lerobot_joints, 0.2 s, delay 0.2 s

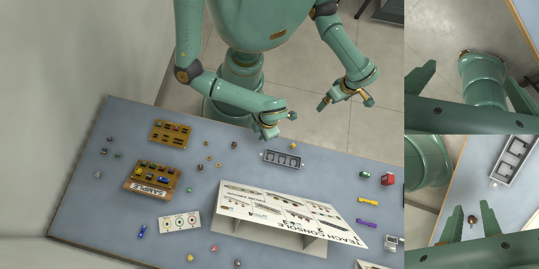R joints 20 18 -45 91 64 -113 -8, 364 -134 927, -1 0 -100, 100 -4 -1, 28. L joints 7 -2 -10 94 43 -126 54, 372 176 941, 0 0 -100, 0 -100 0, 110. Torso joints 549. Base. Camera 616 -485 1896, -32 15 -94, 41 91 0
{"right_j1.pos": 20.1, "right_j2.pos": 18.3, "right_j3.pos": -45.1, "right_j4.pos": 90.8, "right_j5.pos": 63.7, "right_j6.pos": -113.0, "right_j7.pos": -8.2, "right_grip.pos": 25, "left_j1.pos": 7.1, "left_j2.pos": -2.0, "left_j3.pos": -9.9, "left_j4.pos": 94.4, "left_j5.pos": 43.3, "left_j6.pos": -125.7, "left_j7.pos": 54.1, "left_grip.pos": 100, "t1.pos": 549.5, "forward.pos": 0.0, "left.pos": 0.0, "turn_left.pos": 0.0}

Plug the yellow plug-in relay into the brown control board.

{"right_j1.pos": 30.0, "right_j2.pos": 6.9, "right_j3.pos": -49.9, "right_j4.pos": 74.7, "right_j5.pos": 61.2, "right_j6.pos": -108.9, "right_j7.pos": -18.3, "right_grip.pos": 25, "left_j1.pos": 7.1, "left_j2.pos": -2.0, "left_j3.pos": -9.8, "left_j4.pos": 94.4, "left_j5.pos": 43.3, "left_j6.pos": -125.7, "left_j7.pos": 54.1, "left_grip.pos": 100, "t1.pos": 549.5, "forward.pos": 0.0, "left.pos": 0.0, "turn_left.pos": 0.0}
